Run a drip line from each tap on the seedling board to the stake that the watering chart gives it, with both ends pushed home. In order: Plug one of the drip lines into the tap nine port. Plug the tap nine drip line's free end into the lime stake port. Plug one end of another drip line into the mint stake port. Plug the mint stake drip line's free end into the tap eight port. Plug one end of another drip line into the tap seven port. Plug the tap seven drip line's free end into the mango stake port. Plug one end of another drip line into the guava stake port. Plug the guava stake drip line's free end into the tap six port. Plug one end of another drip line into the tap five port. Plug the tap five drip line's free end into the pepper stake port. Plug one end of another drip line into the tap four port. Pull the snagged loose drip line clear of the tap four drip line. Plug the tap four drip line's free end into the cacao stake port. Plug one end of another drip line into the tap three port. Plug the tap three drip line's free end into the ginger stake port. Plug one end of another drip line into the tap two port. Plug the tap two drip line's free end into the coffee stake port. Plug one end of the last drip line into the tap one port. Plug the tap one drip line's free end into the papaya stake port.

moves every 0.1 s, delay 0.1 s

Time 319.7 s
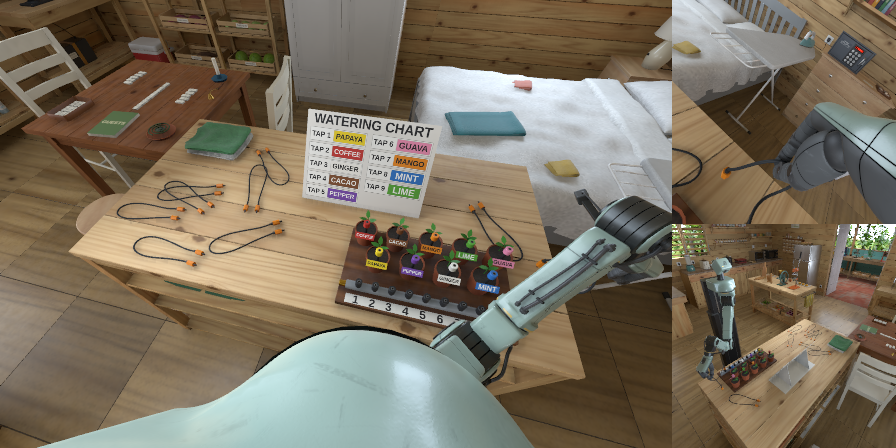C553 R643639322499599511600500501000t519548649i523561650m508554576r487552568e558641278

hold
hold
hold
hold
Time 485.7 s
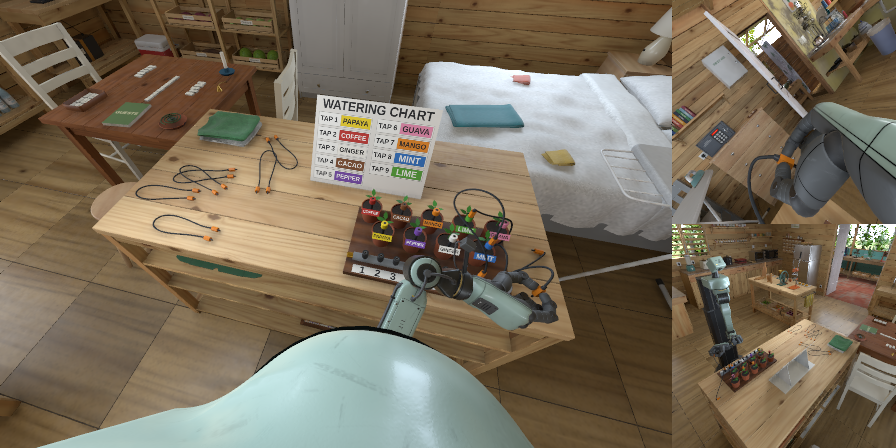C553 R607641308592517535536499407001t523541628i525569630m508554575r487552567e503667249

R478515517501490499500t501507497i500494497
R480514519501489499500t501508497i501493497
R482513521501488498500t502509496i502492496
R483513522501488498500t502510496i502491495
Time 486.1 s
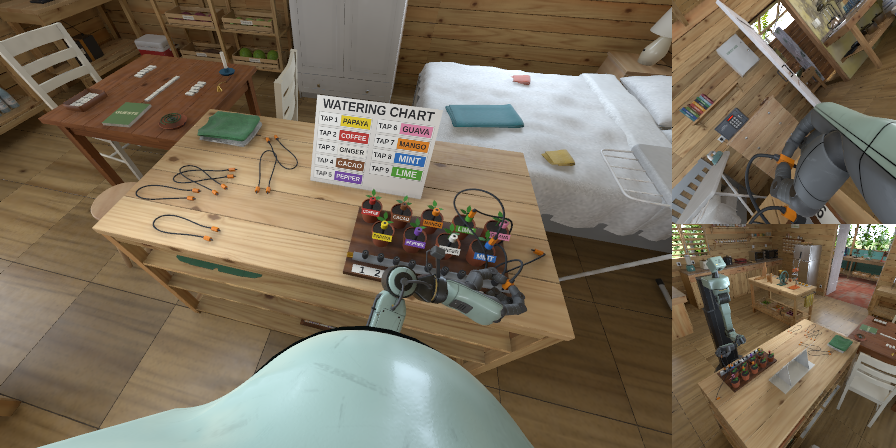C553 R597647316586514549549500413001t523541628i524569630m508554575r487552567e499667241

R485513522502488498500t501508496i501492496
R488515523502487498500t501507497
R491516523501488499500t501508496
R494515520501490499500t502510496i502491496
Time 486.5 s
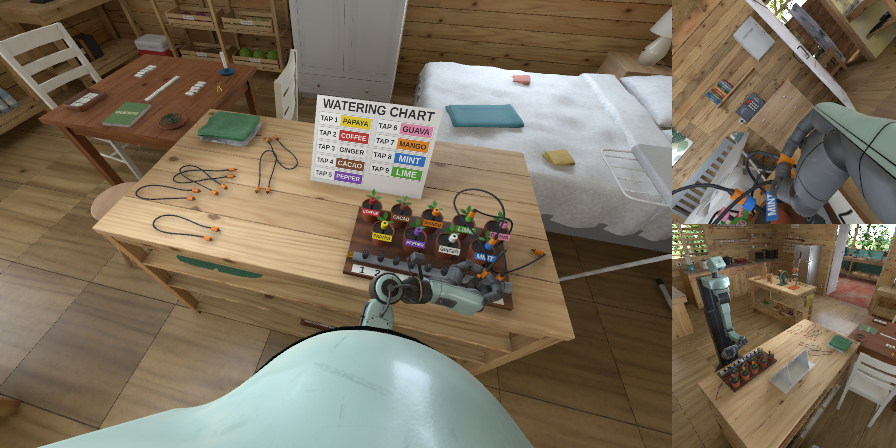C553 R590653327576510564564500423001t523542628i524569630m508554575r487552567e498667236

R496514516501491499500t501511495i502490495
R497512511501493499500
R497508507501496499500
R498504504500498500500t501507497i501493497
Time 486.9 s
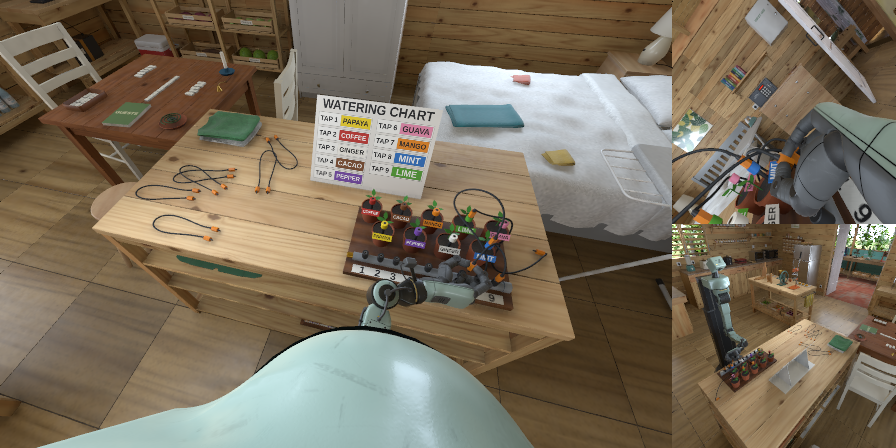C553 R588659335568507573573500432000t523542628i525569630m508554575r487552567e497667235

Rt501504498i501496498
hold
hold
hold
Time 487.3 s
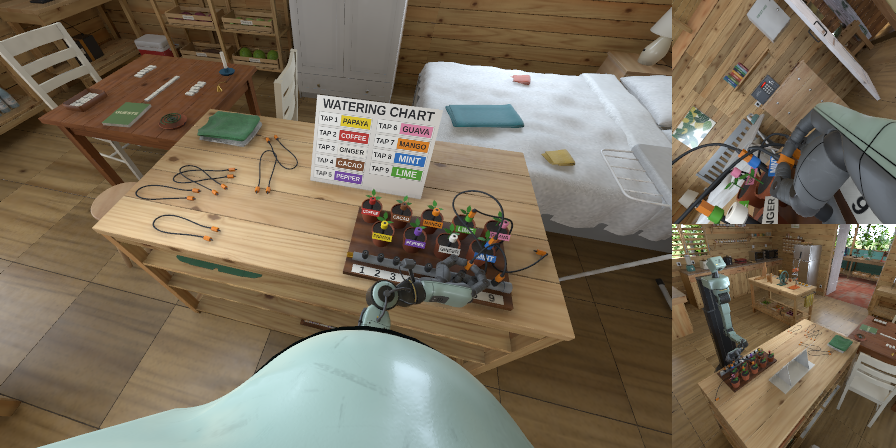C553 R587660336566507574575500433001t523541628i525569630m508554575r487552567e497667234

hold
hold
hold
hold
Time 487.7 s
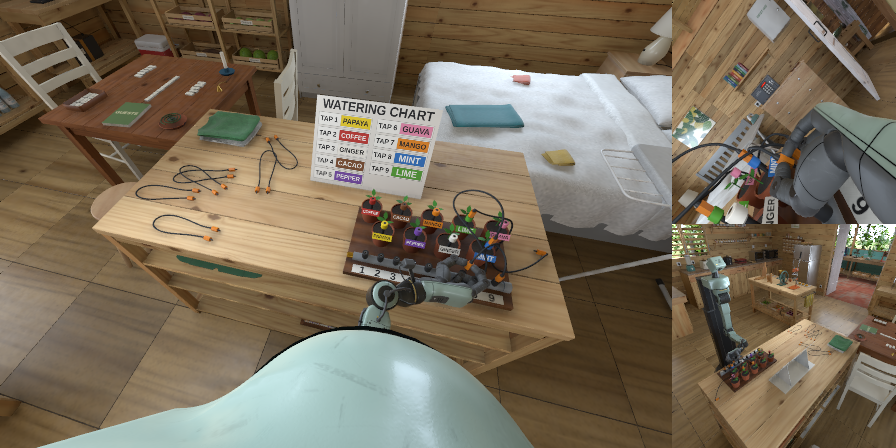C553 R587660336566507574575500433001t523541628i525569630m508554575r487552567e497667234

hold
hold
hold
hold
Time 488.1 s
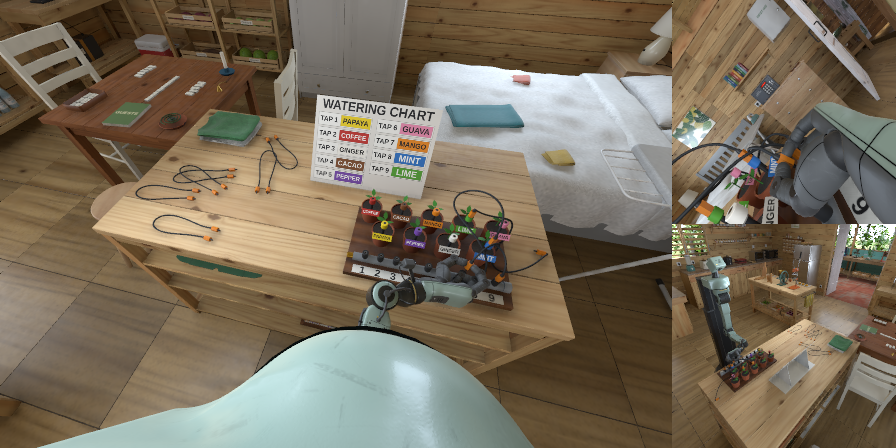C553 R587660336566507574575500433001t523541628i525569630m508554575r487552567e497667234

hold
hold
hold
hold
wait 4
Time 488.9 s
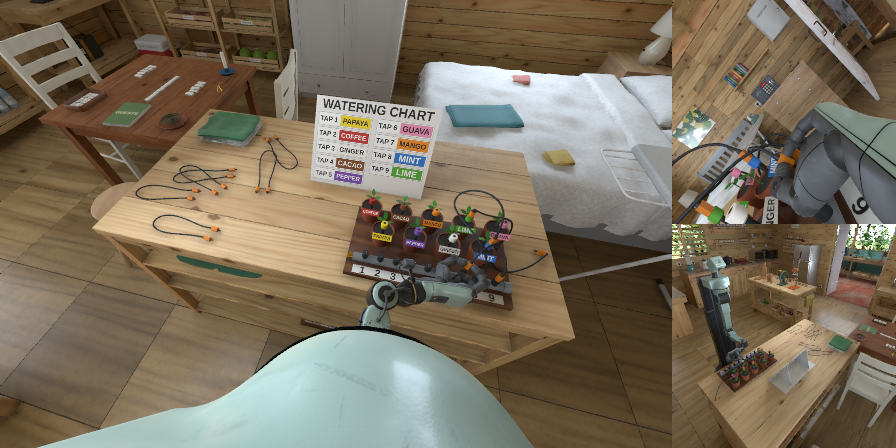C553 R587660336566507574575500433001t523541628i525569630m508554575r487552567e497667235

hold
hold
hold
hold
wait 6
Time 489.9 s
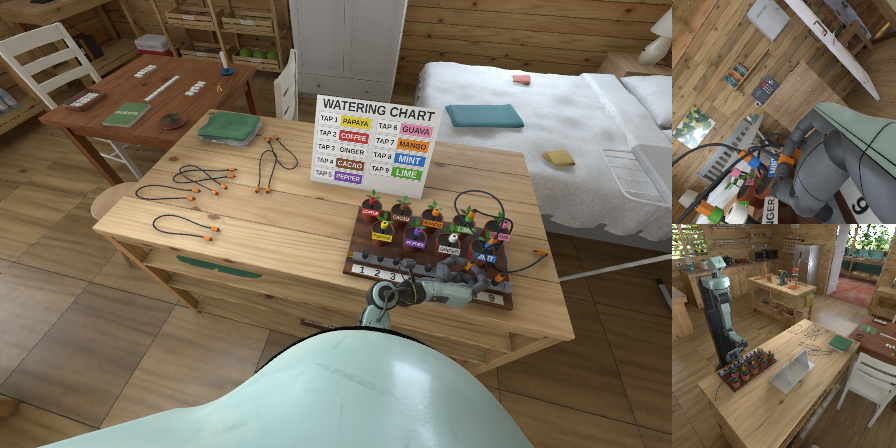C553 R587660336566507574575500433001t523541628i525569630m508554575r487552567e497667235

hold
hold
hold
hold
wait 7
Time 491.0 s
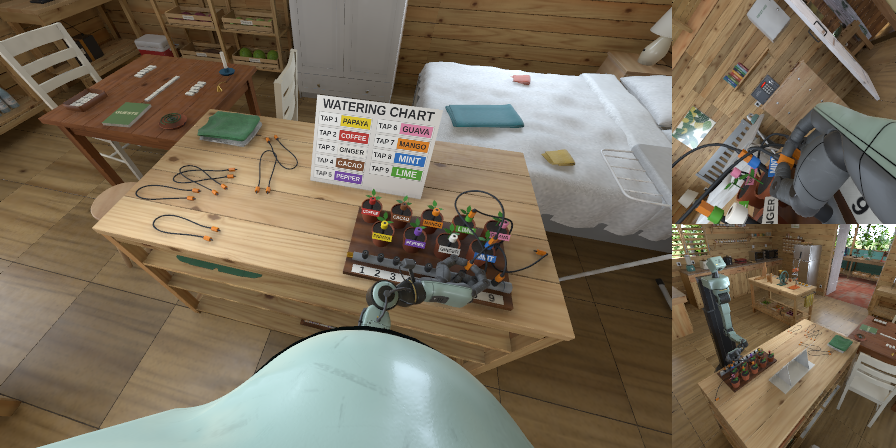C553 R587660336566507574575500433001t523541628i525569630m508554575r487552567e497667235

hold
hold
hold
hold
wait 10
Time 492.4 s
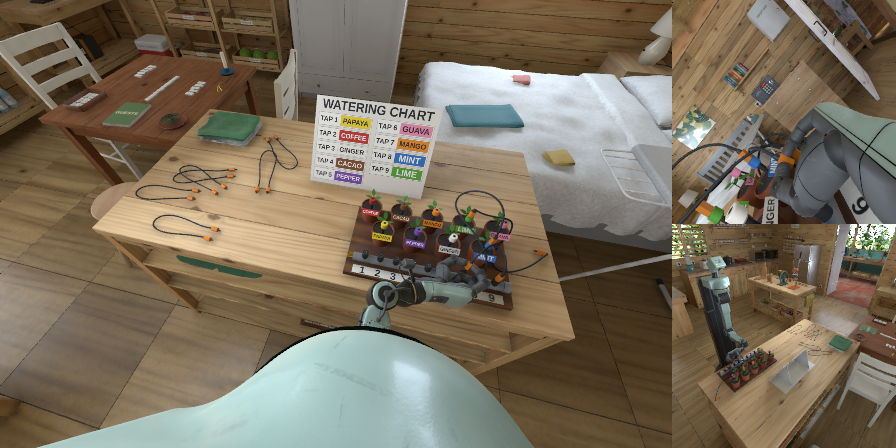C553 R587660336566507574575500433001t523541628i525569630m508554575r487552567e497667235

hold
hold
hold
hold
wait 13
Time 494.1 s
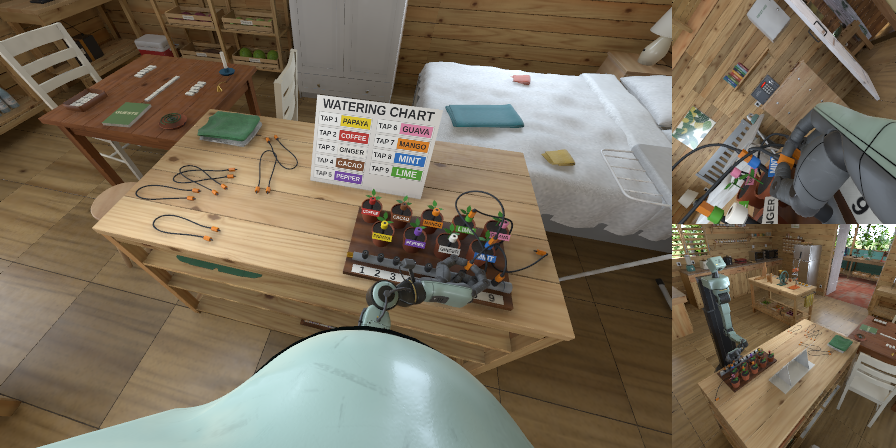C553 R587660336566507574575500433001t523541628i525569630m508554575r487552567e497667235

hold
hold
hold
hold
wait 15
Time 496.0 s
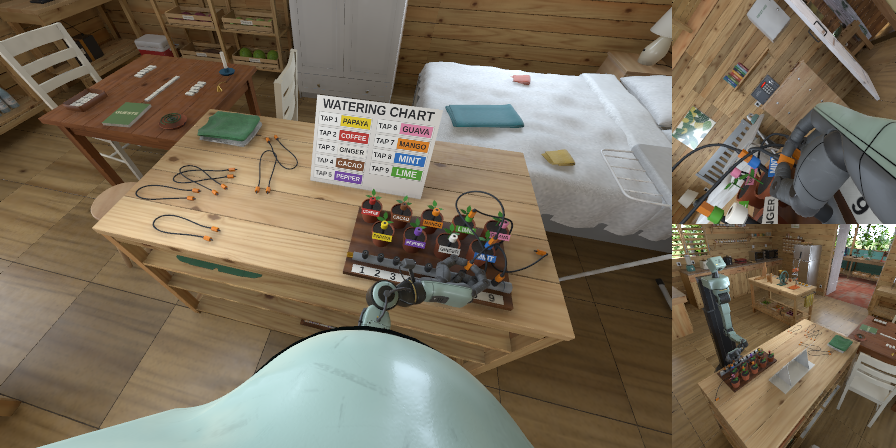C553 R587660336566507574575500433001t523541628i525569630m508554575r487552567e497667235

hold
hold
hold
hold
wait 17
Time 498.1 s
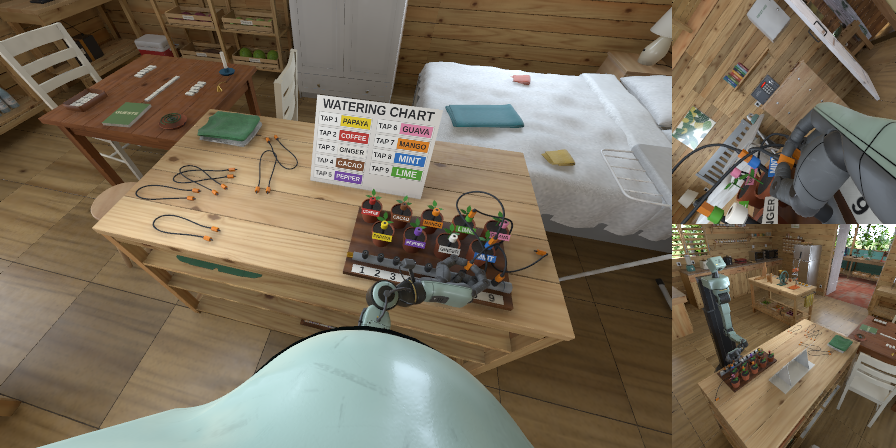C553 R587660336566507574575500433001t523541628i525569630m508554575r487552567e497667235

hold
hold
hold
hold
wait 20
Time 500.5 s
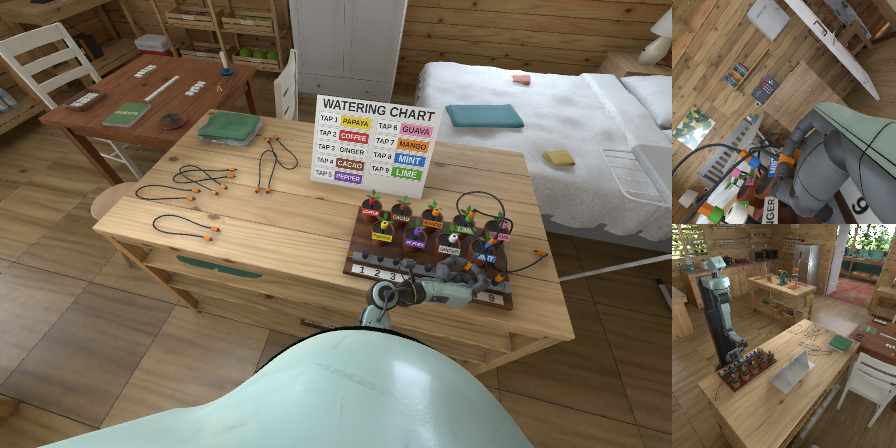C553 R587660336566507574575500433001t523541628i525569630m508554575r487552567e497667235

hold
hold
hold
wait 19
Rt500504498i501495497
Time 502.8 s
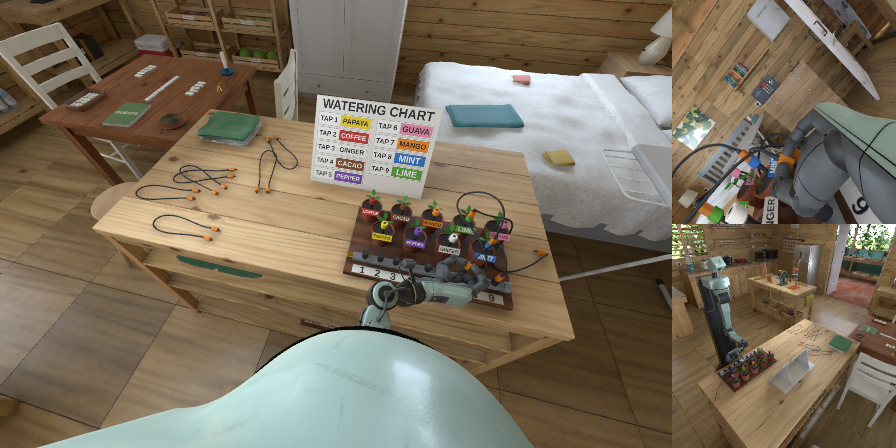C553 R587660336566507574575500433001t523541628i525569630m508554575r487552567e497667235

hold
hold
hold
hold
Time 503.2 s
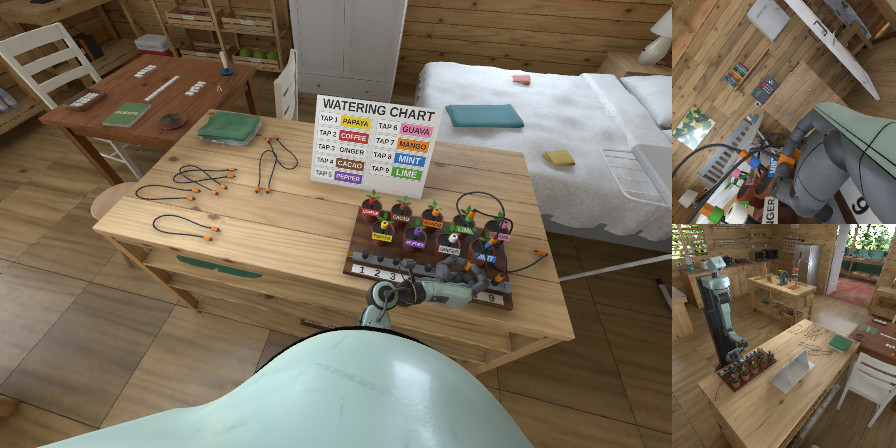C553 R587660336566507574575500433001t523541628i525569630m508554575r487552567e497667235

hold
hold
hold
hold
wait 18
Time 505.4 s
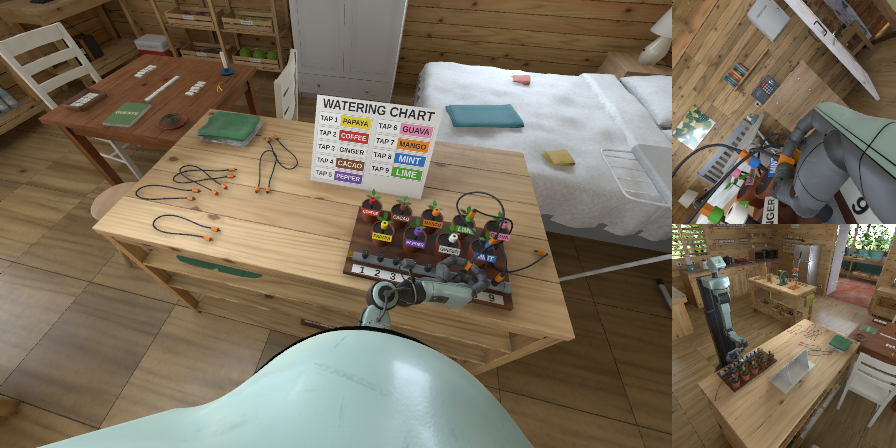C553 R587660336566507574575500433001t523541628i525569630m508554575r487552567e497667235

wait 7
Rt500505498i500496499
hold
hold
hold
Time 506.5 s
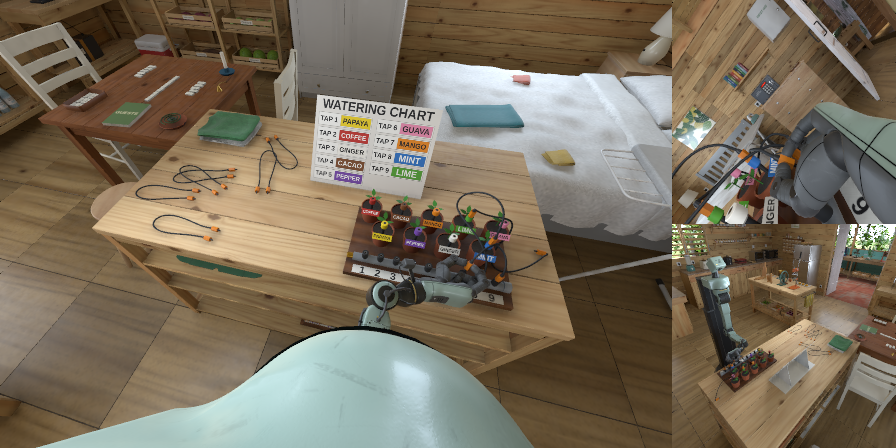C553 R587660336566507574575500433001t523541628i525569630m508554575r487552567e497667235

hold
hold
hold
hold
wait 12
